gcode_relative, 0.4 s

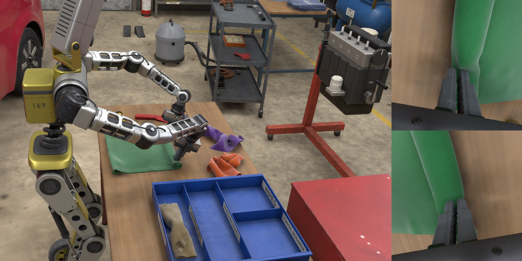R 487 -42 27, -37 16 -91, 93 0 -38, 4. L 475 161 28, -38 -12 -92, -93 0 38, 5. Base. Camera 96 -1705 1130, 24 84 -49, 97 -23 7

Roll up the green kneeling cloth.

T1 G91 G1 X-1.2 Y0.7 Z0.5 A0.0 B0.0 C0.0 S6.5
T2 G91 G1 X-1.9 Y0.2 Z-1.0 A0.0 B0.0 C0.0 S6.2
